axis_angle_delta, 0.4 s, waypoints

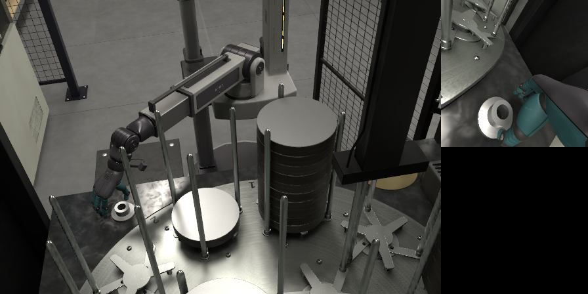R 566 -525 27, 0 0 -100, 65 -76 0, 78, tips 15 1 122, 21 93 122, 4 94 123, -12 95 120, -28 94 102. Camera 1592 -253 1151, -74 7 -67, 15 99 -7

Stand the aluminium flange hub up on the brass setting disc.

position: 0.4 2.0 3.6; gripper: 7.8; thumb: 0.0 0.0 0.0; index: 0.0 0.0 0.0; middle: 0.0 0.0 0.0; ring: 0.0 -0.1 0.0; little: 0.0 0.0 0.0
